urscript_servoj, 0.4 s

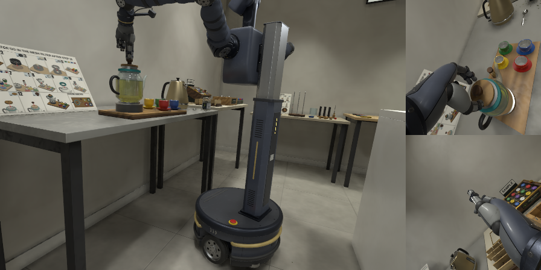R joints 30 115 -70 87 53 76 133, 388 -547 1170, 36 93 8, 90 -37 23, 0, tips 64 96 80, 23 80 105, 5 84 111, -13 79 106, -32 68 91. L joints 53 123 -60 98 141 -64 -61, 309 567 1061, 1 -1 -100, -85 53 -1, 48, tips 15 -15 124, 24 -78 125, 7 -78 125, -10 -41 63, -22 -40 56. Torso joints 668. Base. Camera -601 1156 931, 61 -77 -19, -77 -63 7
servoj([0.5240, 2.0091, -1.2293, 1.5138, 0.9239, 1.3278, 2.3273]) # right
rq_move(255) # right
set_thumb([0.064, 0.096, 0.080]) # right
set_index([0.023, 0.080, 0.105]) # right
set_middle([0.005, 0.084, 0.111]) # right
set_ring([-0.013, 0.079, 0.106]) # right
set_little([-0.032, 0.068, 0.091]) # right
servoj([0.9247, 2.1441, -1.0472, 1.7147, 2.4609, -1.1193, -1.0671]) # left
rq_move(129) # left
set_thumb([0.015, -0.015, 0.124]) # left
set_index([0.024, -0.078, 0.125]) # left
set_middle([0.007, -0.078, 0.125]) # left
set_ring([-0.010, -0.041, 0.063]) # left
set_little([-0.022, -0.040, 0.056]) # left
set_torso([0.668])
set_base([0.000, 0.000, 0.0000])

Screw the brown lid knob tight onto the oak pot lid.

servoj([0.5233, 2.0074, -1.2275, 1.5112, 0.9231, 1.3273, 2.3293]) # right
set_thumb([0.065, 0.096, 0.080]) # right
set_middle([0.005, 0.084, 0.112]) # right
set_ring([-0.013, 0.078, 0.106]) # right
servoj([0.5819, 2.4670, -1.0246, 2.0334, 2.3900, -0.4794, -0.3105]) # left
set_ring([-0.010, -0.041, 0.066]) # left
set_little([-0.022, -0.040, 0.059]) # left
set_base([0.000, 0.000, -0.0001])
